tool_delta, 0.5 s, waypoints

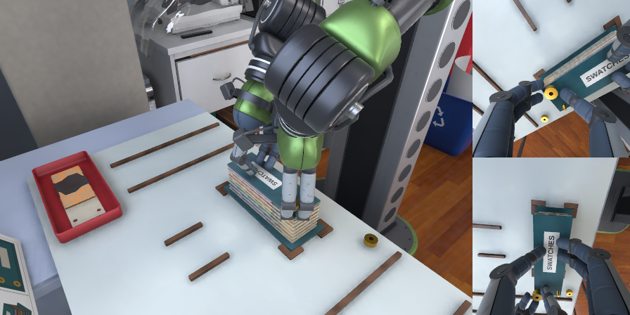R 27 352 450, 0 100 0, 69 0 72, 15, tips 0 -17 144, 12 16 146, -12 16 146. L 73 349 355, -1 100 0, 7 0 100, 25, tips 0 22 145, 12 -19 147, -12 -20 146. Base. Camera 446, -2 60 80, 100 3 0

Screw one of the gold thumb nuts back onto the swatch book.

R500501503499500500503t500499500i500501501m500501501 L500499500500500461503t500501500i500497500m500498500 B500500500
